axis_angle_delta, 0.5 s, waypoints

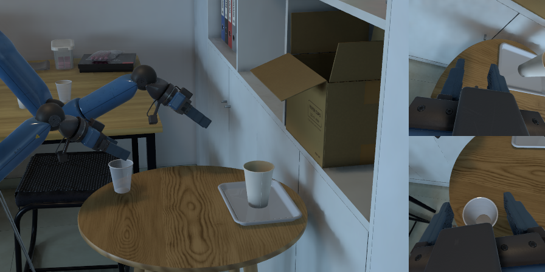R 468 -81 909, 77 27 -57, 33 -94 0, 84. L 732 14 940, 77 -16 -62, 1 -97 26, 40. Camera 411 -1887 1596, 16 93 -34, 99 -17 -1

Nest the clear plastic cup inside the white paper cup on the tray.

right position: 0.7 0.3 -3.2; gripper: 8.1
left position: 0.0 0.0 -0.1
